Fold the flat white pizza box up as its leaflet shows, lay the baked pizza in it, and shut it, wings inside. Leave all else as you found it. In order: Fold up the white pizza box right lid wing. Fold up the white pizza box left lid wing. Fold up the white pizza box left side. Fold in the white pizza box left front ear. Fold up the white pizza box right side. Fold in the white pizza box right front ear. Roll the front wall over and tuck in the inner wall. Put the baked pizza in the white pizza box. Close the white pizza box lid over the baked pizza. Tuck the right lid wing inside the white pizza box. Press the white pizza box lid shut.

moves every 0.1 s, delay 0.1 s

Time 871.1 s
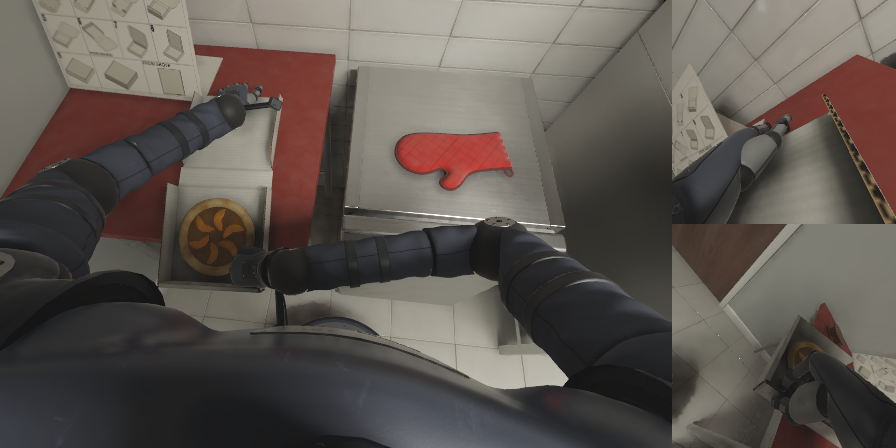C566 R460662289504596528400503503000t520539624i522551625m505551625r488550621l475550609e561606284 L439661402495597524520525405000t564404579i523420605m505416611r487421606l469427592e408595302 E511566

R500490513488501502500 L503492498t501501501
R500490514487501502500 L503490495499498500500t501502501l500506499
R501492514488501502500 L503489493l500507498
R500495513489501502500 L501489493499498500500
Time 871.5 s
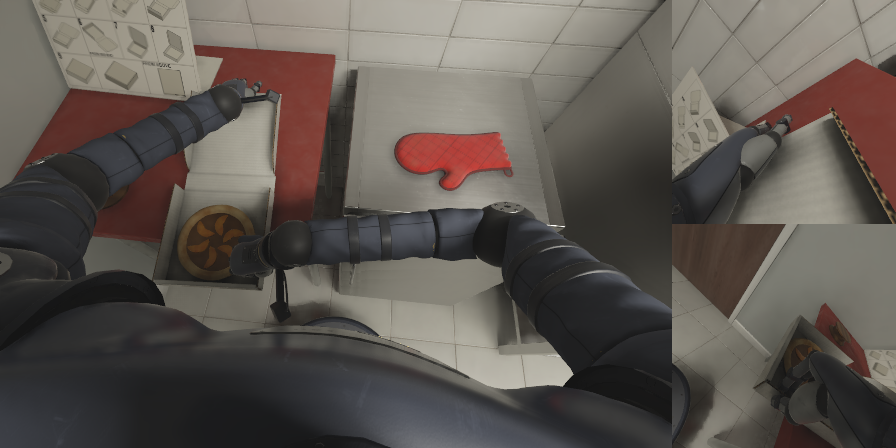C566 R459658291501600507400501502000t519539624i521551625m505551625r488551622l473550609e562600290 L439656402496598521520522405000t564405580i523420605m505416611r487421606l468429591e404592303 E511566

R500499510 L501494495t501501500l500507499
R500501508498501500500 Lt501500500
hold
Ll500503500
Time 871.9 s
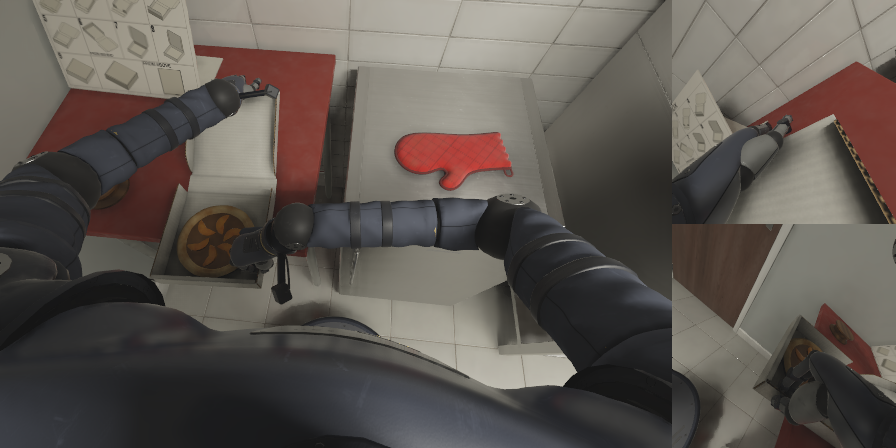C566 R460657292501600500400501502000t519539624i521551625m505551625r488551622l473550609e562599291 L440653401496598520520521404000t565405580i523420605m505416611r487421606l468433590e403591302 E511566

R500501507 L500501498
R500501510500501500500 L500490497499498500500l500502500
R501500514 L501478496498498500500
R501500517500501500500 L502469493496499499500l500501500
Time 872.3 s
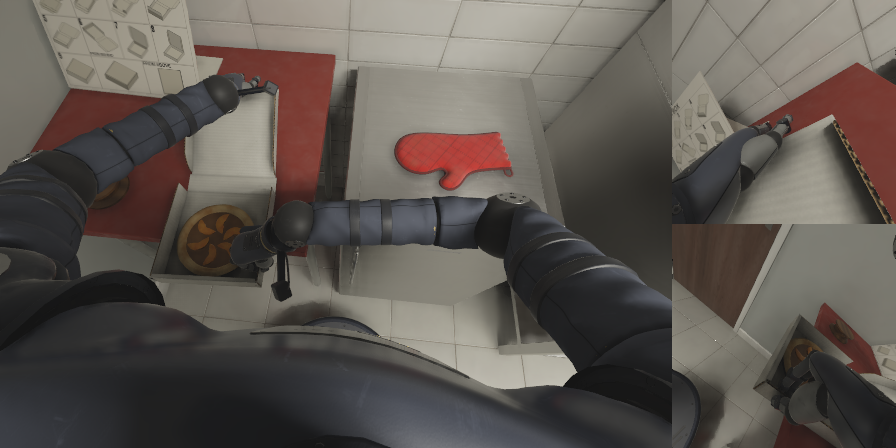C566 R460657294501600500400501502000t519539624i521551625m505551625r488551622l473550609e563598291 L440648400496598519521519404000t565405580i523420605m505416611r487421606l468433591e402589302 E511566

R502500518 L502464490495499499500
R502500517 L501464487495499499500t499500500e486482501
R502501515 L501466485495499499500l500500501
R501501514 L500468483494499499500
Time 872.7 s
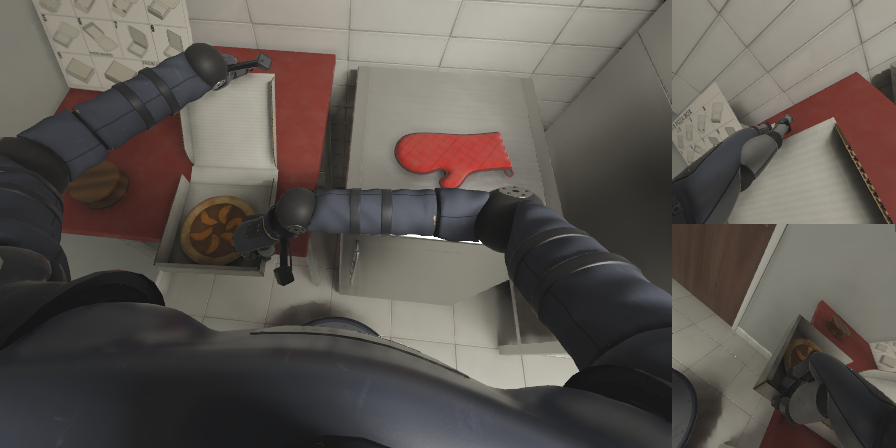C566 R460657299501600500400501502000t519539624i521551625m505551625r488551622l473551609e562597292 L440635396497599512522512403000t564405580i523420605m505416611r487421606l468433591e397583302 E511566

R501501515 L500469482494500499500
R501501516 L500471481494500499500l500499500
R501501515e499501499 L501475480494500499500
R501501514e499504497 L501477478494500499500
